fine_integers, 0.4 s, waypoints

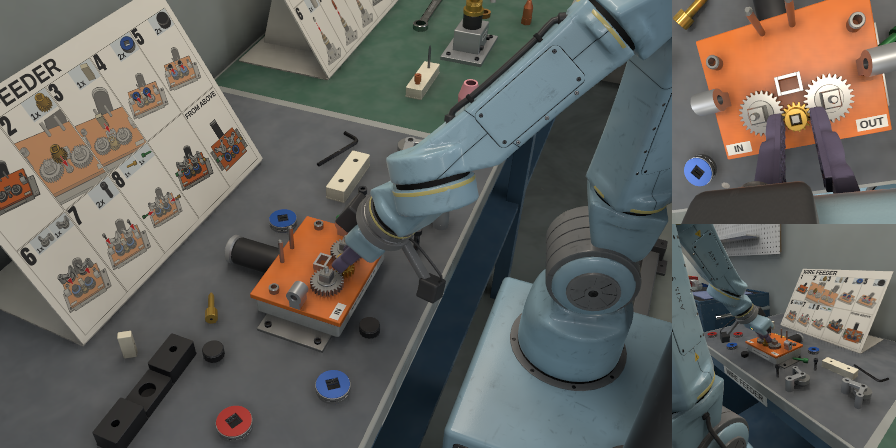R 335 187 71, 54 -2 -84, -4 -100 0, 21. Camera 63 773 698, 33 -68 -66, -91 -41 -3
33545,18714,7086,30026,-670,8835,2074

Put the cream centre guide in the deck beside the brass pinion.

34751,20096,10261,30272,-52,8378,2075
